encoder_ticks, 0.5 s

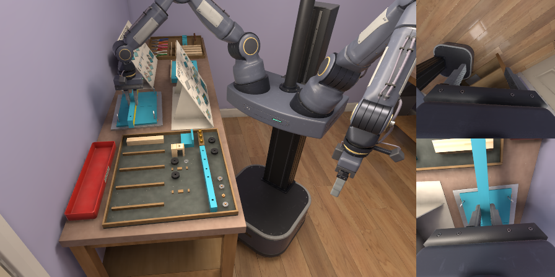R joints 25 38 -9 81 -15 52 -72, 478 -473 124, 0 0 -100, 75 -66 0, 19. L joints 28 21 4 112 -29 42 -89, 377 370 141, 0 -1 -100, 100 7 0, 90. Torso joints 587. Base. Camera 1025 420 713, -60 -51 -62, -65 76 0
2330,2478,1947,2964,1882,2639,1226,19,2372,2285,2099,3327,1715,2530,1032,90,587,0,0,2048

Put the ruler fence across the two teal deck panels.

2492,2542,1972,2756,1918,2735,1044,11,2371,2285,2099,3327,1714,2530,1033,90,587,0,0,2048
